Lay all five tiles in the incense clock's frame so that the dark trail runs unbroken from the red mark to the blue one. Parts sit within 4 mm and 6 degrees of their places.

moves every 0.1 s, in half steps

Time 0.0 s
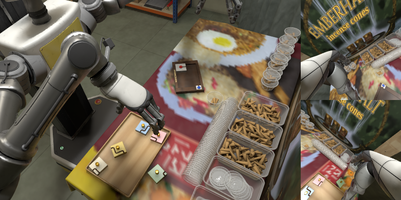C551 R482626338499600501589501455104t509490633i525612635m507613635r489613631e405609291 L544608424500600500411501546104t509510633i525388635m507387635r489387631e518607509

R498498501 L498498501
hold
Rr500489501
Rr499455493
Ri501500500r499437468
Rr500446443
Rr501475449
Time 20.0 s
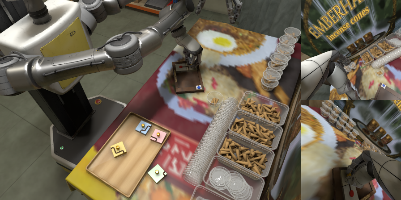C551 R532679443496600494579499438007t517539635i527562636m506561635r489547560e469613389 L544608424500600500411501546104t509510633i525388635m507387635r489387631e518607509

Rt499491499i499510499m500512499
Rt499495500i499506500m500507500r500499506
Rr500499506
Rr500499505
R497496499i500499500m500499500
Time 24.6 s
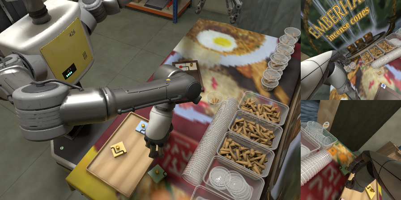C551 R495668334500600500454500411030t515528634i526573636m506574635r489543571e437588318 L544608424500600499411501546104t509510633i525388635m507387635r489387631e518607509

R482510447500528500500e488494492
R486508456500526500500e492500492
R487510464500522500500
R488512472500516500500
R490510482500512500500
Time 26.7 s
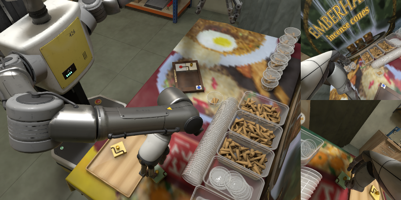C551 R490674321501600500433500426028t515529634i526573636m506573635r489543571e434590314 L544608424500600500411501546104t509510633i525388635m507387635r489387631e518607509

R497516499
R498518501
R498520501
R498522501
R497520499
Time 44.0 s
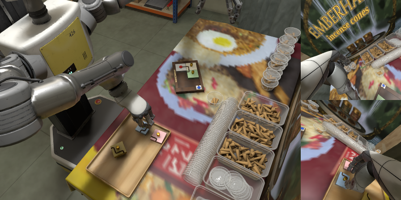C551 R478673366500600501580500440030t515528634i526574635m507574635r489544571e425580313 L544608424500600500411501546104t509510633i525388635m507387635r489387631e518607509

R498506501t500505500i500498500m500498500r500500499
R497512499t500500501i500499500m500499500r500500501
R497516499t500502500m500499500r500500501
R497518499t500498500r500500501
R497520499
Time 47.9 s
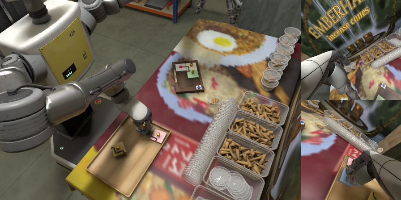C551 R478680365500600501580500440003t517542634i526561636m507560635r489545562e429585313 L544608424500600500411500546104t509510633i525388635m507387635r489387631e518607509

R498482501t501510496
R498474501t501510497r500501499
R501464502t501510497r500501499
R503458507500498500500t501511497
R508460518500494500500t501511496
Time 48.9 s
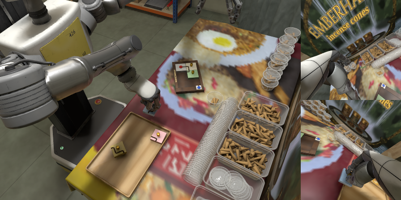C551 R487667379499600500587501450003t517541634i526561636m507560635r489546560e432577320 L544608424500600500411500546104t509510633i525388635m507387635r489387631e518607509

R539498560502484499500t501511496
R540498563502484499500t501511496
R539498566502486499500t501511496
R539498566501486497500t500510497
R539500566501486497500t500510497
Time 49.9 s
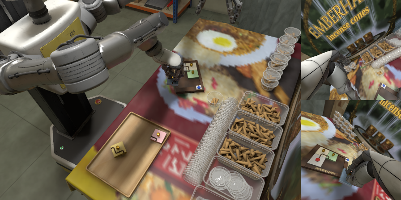C551 R509667413499600500597501475003t517541634i526561636m507560635r489546560e453583345 L544608424500600500411500546104t509510633i525388635m507387635r489387631e518607509

R534498555501486497500t500510497e523512543
R532498554501484497500t500510497
R529502547502486499500t500511496
R526508541502488499500t500510496
R521514534501490497500t500510496
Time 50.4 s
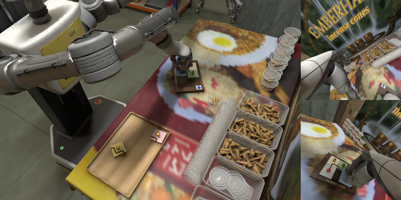C551 R519668427499600500599501489003t517541634i526561636m507560635r489546560e459586355 L544608424500600500411500546104t509510633i525388635m507387635r489387631e518607509

R515520526501492497500t500510497
R508522514502494499500t500510497
R502522506t500510497
R499516503t500510497
R498510501t500510497
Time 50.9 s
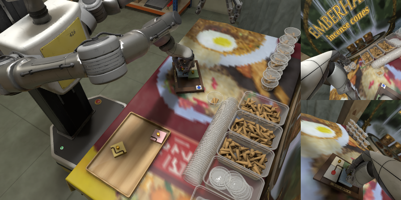C551 R521674431499600501600501492003t517541634i526560636m507560635r489546560e461591358 L544608424500600500411500546104t509510633i525388635m507387635r489387631e518607509

R497504499t500510497
Rt500510497
Rt500510497
R497498499t500510497
Rt500510496i499493497
R497500499499500498500t500510496
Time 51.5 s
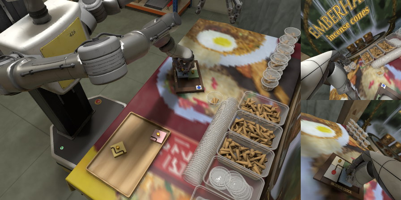C551 R521675431499600501600501492003t517541634i526560635m507560635r489546560e462592358 L544608424500600500411501546104t509510633i525388635m507387635r489387631e518607509

R496502500500500496500t500510497
R494504501t500510497
R495506498501500497500t500510497
R497506499t500511497m500496499
R497506499499500498500t500511497
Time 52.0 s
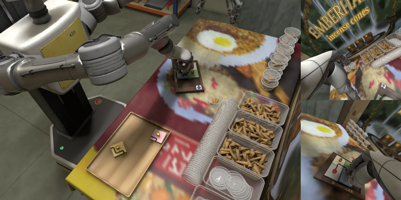C551 R521676431501600501600499492003t517541634i526560635m507559635r489546560e462592358 L544608424500600500411501546104t509510633i525388635m507387635r489387631e518607509

R497506499t500511497
R497506499t500512496i498494498
R498508501t500512496m500498499
R499496498t501512496i499495499
Rt501513496
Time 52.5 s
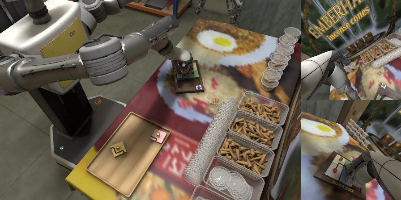C551 R521677430502600501600498492003t517541634i526560636m507560635r489546560e462592359 L544608424500600500411500546104t509510633i525388635m507387635r489387631e518607509

Rt500511496i498494498m499496498
Rt500511496i498493497
Rt500510497
R498498501t500510497
Rt500510497
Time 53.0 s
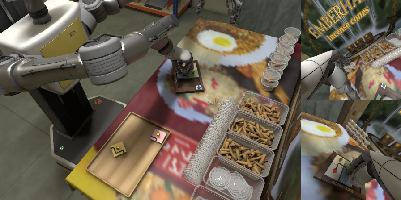C551 R521677431502600501600498492002t517541634i526560635m506559635r489546560e462592359 L544608424500600500411501546104t509510633i525388635m507387635r489387631e518607509

R496500502t500511497
R496502502t500511497
R499502503t500511496
R499502503t500511496
Rt500511496
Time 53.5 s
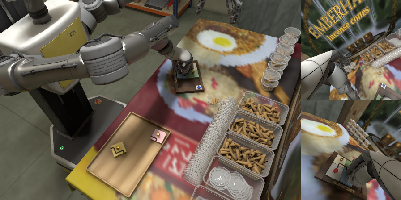C551 R521678431502600501600498492002t517541634i526560635m506559635r489546560e462593359 L544608424500600500411501546104t509510633i525388635m507387635r489387631e518607509

R497502499t500511497
R497502499t500510497
R496502500t500511496
R496500502t500511496
Rt500510496
Rt500510497
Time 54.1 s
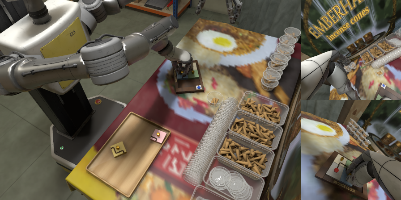C551 R521679431502600501600498492004t517541634i526560636m506560635r489546560e463593359 L544608424500600500411501546104t509510633i525388635m507387635r489387631e518607509

Rt500510497
Rt500510497
Rt500510497
Rt500506498i499496499m500498499
Rt500501500i500499500m500499500
Rt500499500i500501500m500501500
R498500501
Rt500499500i500501500m500501500
Rt500499500i500501500m500502500
Rt499496500i500505500m500505500
Rt499493499i500506499m500508500r500498504
Rt499493500i499505500m501508500r500499506
Rt499494500m501503500r500499506
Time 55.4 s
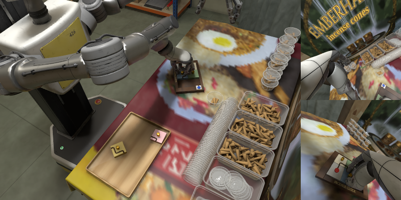C551 R521679432502600501600498492015t516535634i526566635m506567635r489545562e463593360 L544608424500600500411501546104t509510633i525388635m507387635r489387631e518607509

R497496497t500499500m501499500r500499506
R497492499r500499505
R497486499r500499504
R499480498
R497476499t500501501
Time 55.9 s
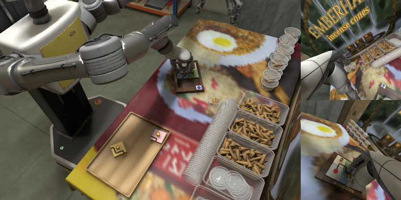C551 R521677431502600501600498492018t516533634i525568636m507567635r489544571e462592359 L544608424500600500411501546104t509510633i525388635m507387635r489387631e518607509

R495474498
R497476497t500501500
R499482498
R499488498
hold
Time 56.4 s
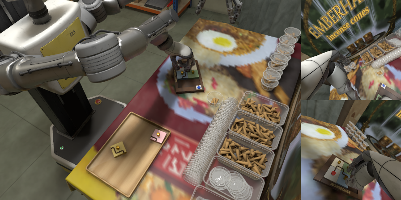C551 R521672431502600501600498492017t516534634i525568636m507567635r489543571e461589358 L544608424500600500411501546104t509510633i525388635m507387635r489387631e518607509

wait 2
Rt499497500i500503500m500503500
R496496500t499493500i500506500m500507500
R495494498t499494500
R495494493500502500500
R493494490500506500500
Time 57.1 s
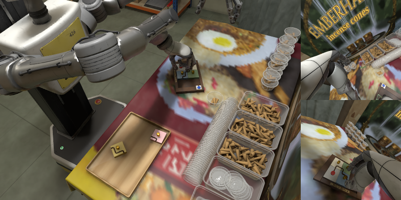C551 R520671430502600501600498492030t515528634i525573636m507574635r489543571e460589358 L544608424500600500411501546104t509510633i525388635m507387635r489387631e518607509

R493492490500510500500
R493492488500512500500
R492492486500516500500
R492492482502520499500
R491492480500524500500
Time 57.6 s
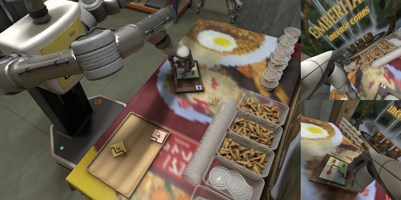C551 R519669427502600501598498478030t515528634i525574636m507574635r489543571e460587358 L544608424500600500411501546104t509510633i525388635m507387635r489387631e518607509

R490492476500526500500
R490492476500530500500
R489492474501532502500
R489494474501536502500
R488494472500538500500
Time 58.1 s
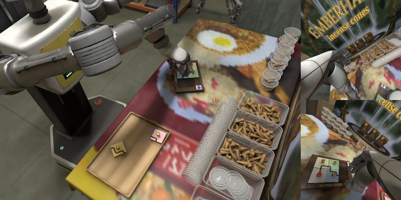C551 R516668420502600502587499451030t515528634i525574636m507574635r489543571e459584359 L544608424500600500411501546104t509510633i525388635m507387635r489387631e518607509

R487494471500538500500
R487494469498536501500
R486496467498536501500
R486496467501538502500
R488496466501538502500
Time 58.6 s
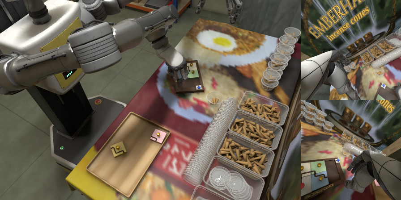C551 R513667412502600502565500424030t515528634i525574636m507574635r489543571e459583360 L544608424500600500411501546104t509510633i525388635m507387635r489387631e518607509

R487496464500538500500
R487496464498538501500
R486496462499538503500
R486496462501538502500
R485498461500538500500
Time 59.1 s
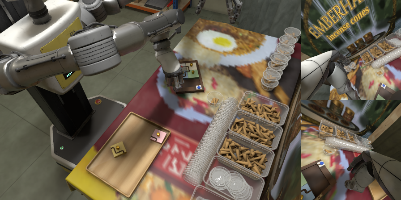C551 R509666402502600501533501406030t515528634i525574636m507574635r489543571e459584358 L544608424500600500411501546104t509510633i525388635m507387635r489387631e518607509

R485500461500536500500
R485500461501536502500
R484500461501538502500
R484498463498538501500e499502492
R486498462498538501500e494486502
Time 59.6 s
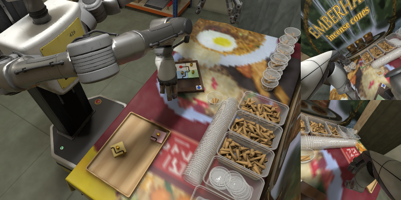C551 R506667393502600501502501400030t515528634i525574636m507574635r489543571e458585354 L544608424500600500411501546104t509510633i525388635m507387635r489387631e518607509

R487498464501538502500e495492498
R487500464501538502500e497504488
R486502462501536502500e496496491
R485502461500536500500e494494492
R486500462500538500500e496504485
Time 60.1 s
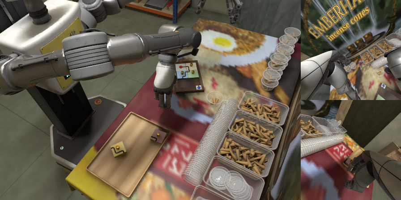C551 R502667383501600501467501406030t515528634i525574636m507574635r489543571e456583352 L544608424500600500411500546104t509510633i525388635m507387635r489387631e518607509

R486500462500538500500
R486500462501538502500
R484502463501538502500
R485504465500536500500e498512479
R486504467500536500500e495498489
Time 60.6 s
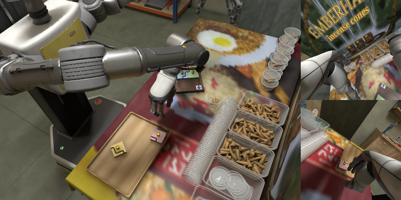C551 R499668372502600500433501426030t515528634i525574636m507574635r489543571e454585345 L544608424500600500411500546104t509510633i525388635m507387635r489387631e518607509

R487504469500538500500e495500489
R488502468500538500500
R488504468501538502500
R487506471501538502500
R487506475500536500500
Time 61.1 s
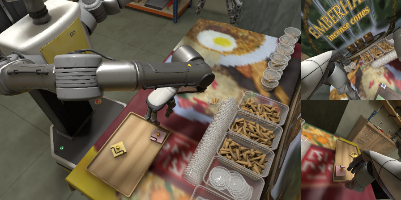C551 R496669365501600500413501451030t515528634i525574636m507574635r489543571e452587339 L544608424500600500411501546104t509510633i525388635m507387635r489387631e518607509

R490504476500536500500
R491506478500534500500
R491506480500532500500
R492506482500528500500
R491506484500524500500
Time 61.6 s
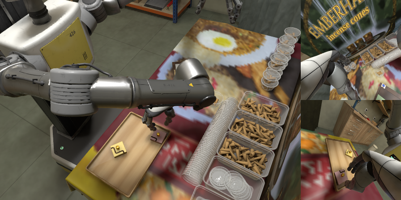C551 R494671359501600499401501484030t515528634i525574636m507574635r489543571e449590332 L544608424500600500411501546104t509510633i525388635m507387635r489387631e518607509

R492506486502522499500
R493504488502518499500
R494504492500514500500
R495504493500512500500
R496504495500508500500
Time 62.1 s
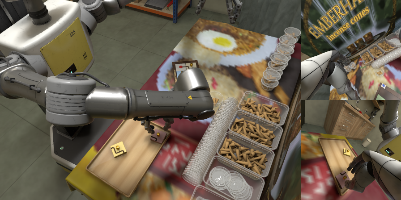C551 R493673356501600500400501500030t515528634i525574636m507574635r489543571e448592328 L544608424500600500411501546104t509510633i525388635m507387635r489387631e518607509

R497500497500504500500
hold
hold
hold
R496502502t500502500i500499500
R496506502t500501500m500499500e507504506
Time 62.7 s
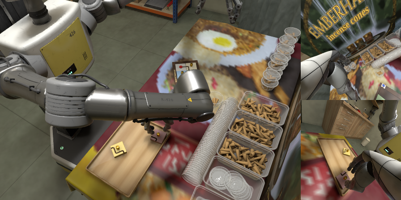C551 R493673356501600499400501502030t515528634i525573636m507574635r489543571e447592328 L544608424500600500411501546104t509510633i525388635m507387635r489387631e518607509

R496512502e507506506
R498514501
R498516501
R496518502
R496518500
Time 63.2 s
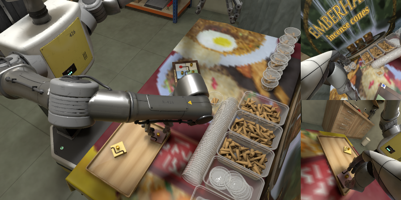C551 R492678357500600499400501502028t515529634i525573636m507573635r489543571e448594328 L544608424500600500411500546104t509510633i525388635m507387635r489387631e518607509

R496516500
R497512499
R497508499
hold
hold
